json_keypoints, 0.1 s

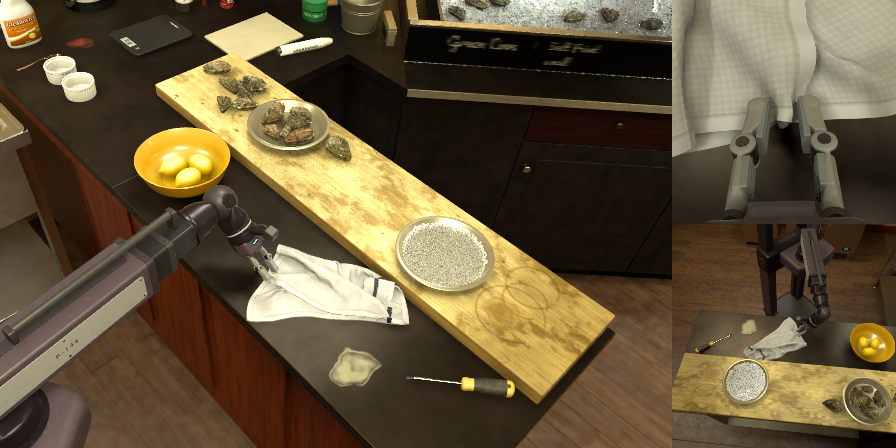R 454 -429 -17, -28 -55 -79, -89 45 0, 17. Camera -454 -525 1093, 69 -3 -72, 2 -100 6
{"arm": {"points": [487.4, -362.8, 77.3, 470.5, -437.3, -17.2, 437.1, -420.3, -17.1]}}

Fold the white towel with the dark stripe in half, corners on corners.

{"arm": {"points": [487.4, -361.7, 78.3, 475.2, -439.7, -15.2, 432.2, -417.9, -15.4]}}
